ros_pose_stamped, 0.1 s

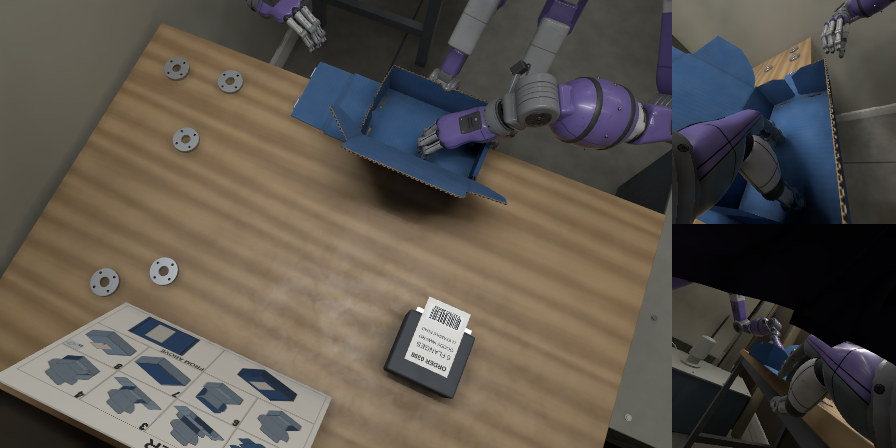R 361 -354 800, 15 78 -61, 18 59 79, 30, tips 15 24 124, 21 69 126, 4 70 125, -13 70 122. L 449 5 817, -3 -4 -100, -56 83 -2, 80, tips 15 1 125, 21 -94 125, 4 -94 125, -13 -94 122. Base. Camera 963 47 1792, -25 -15 -96, -49 87 -1
right_pose: {position: {x: 0.3609, y: -0.3541, z: 0.8002}, orientation: {x: 0.115, y: 0.891, z: 0.439, w: 0.029}}
right_gripper: {position: 0.0304}
right_thumb: {thumb_x: 0.0152, thumb_y: 0.0241, thumb_z: 0.1244}
right_index: {index_x: 0.0211, index_y: 0.0693, index_z: 0.1256}
right_middle: {middle_x: 0.0040, middle_y: 0.0697, middle_z: 0.1254}
right_ring: {ring_x: -0.0126, ring_y: 0.0698, ring_z: 0.1216}
left_pose: {position: {x: 0.4492, y: 0.0053, z: 0.8171}, orientation: {x: 0.294, y: -0.955, z: 0.016, w: 0.022}}
left_gripper: {position: 0.0800}
left_thumb: {thumb_x: 0.0147, thumb_y: 0.0013, thumb_z: 0.1245}
left_index: {index_x: 0.0209, index_y: -0.0938, index_z: 0.1254}
left_middle: {middle_x: 0.0039, middle_y: -0.0936, middle_z: 0.1249}
left_ring: {ring_x: -0.0129, ring_y: -0.0944, ring_z: 0.1216}
base: {forward: 0.0000, left: 0.0000, turn_left: 0.000}

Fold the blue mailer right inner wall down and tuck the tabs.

right_pose: {position: {x: 0.3611, y: -0.3542, z: 0.8000}, orientation: {x: 0.115, y: 0.891, z: 0.439, w: 0.029}}
right_gripper: {position: 0.0300}
right_thumb: {thumb_x: 0.0153, thumb_y: 0.0240, thumb_z: 0.1245}
right_index: {index_x: 0.0211, index_y: 0.0689, index_z: 0.1257}
right_middle: {middle_x: 0.0039, middle_y: 0.0697, middle_z: 0.1249}
right_ring: {ring_x: -0.0126, ring_y: 0.0698, ring_z: 0.1217}
left_pose: {position: {x: 0.4484, y: 0.0057, z: 0.8087}, orientation: {x: 0.294, y: -0.955, z: 0.013, w: 0.024}}
left_gripper: {position: 0.0801}
left_thumb: {thumb_x: 0.0148, thumb_y: 0.0006, thumb_z: 0.1245}
left_index: {index_x: 0.0208, index_y: -0.0940, index_z: 0.1254}
left_middle: {middle_x: 0.0047, middle_y: -0.0951, middle_z: 0.1253}
left_ring: {ring_x: -0.0128, ring_y: -0.0940, ring_z: 0.1215}
base: {forward: -0.0001, left: 0.0000, turn_left: 0.000}
